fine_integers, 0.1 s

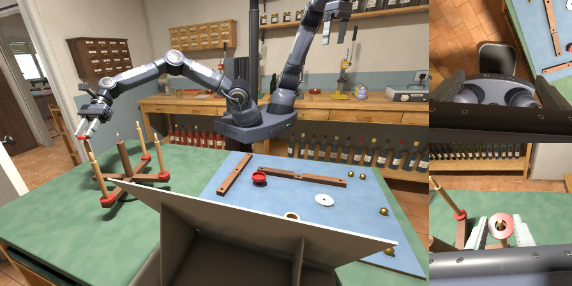R -39 -867 232, 52 -64 -57, -78 -63 0, 38. L 377 -8 469, 0 0 -100, 0 -100 0, 110. Base. Camera 766 -880 459, -74 53 -42, 61 79 -7
-3891,-86714,23207,22369,-10697,11731,3808,37658,-833,46917,-31398,0,18,11000,0,0,0

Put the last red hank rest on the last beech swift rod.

-3982,-86749,22708,22274,-10605,11787,2851,37680,-857,46911,-31409,0,34,11000,-2,-1,1
